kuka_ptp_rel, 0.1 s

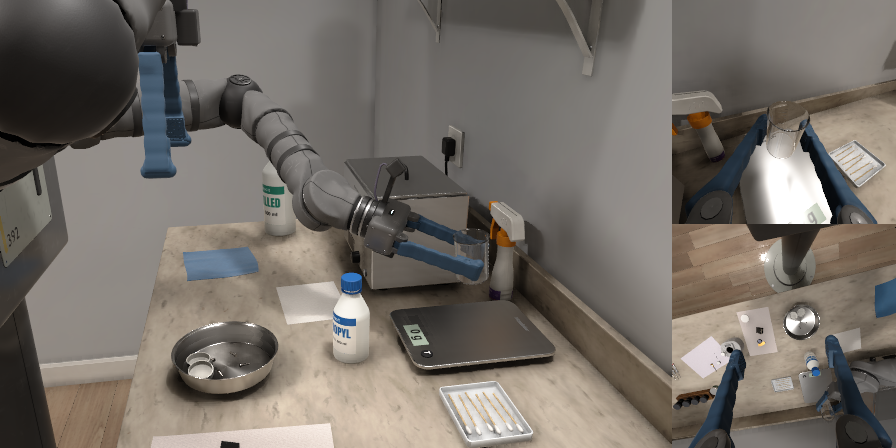R joints 119 36 -72 118 -102 136 -139, 319 -118 346, 0 0 -100, 0 100 0, 124. L joints 92 27 -111 98 15 -50 -70, 733 -1 138, 87 -40 -27, -44 -89 -10, 46. Camera 433 -803 511, 10 93 -36, 99 -11 0

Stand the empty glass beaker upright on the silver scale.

L: PTP_REL {A1 -0.19, A2 -0.37, A3 -0.15, A4 -0.49, A5 1.73, A6 -0.10, A7 0.12}
L: GRIP(36.4)
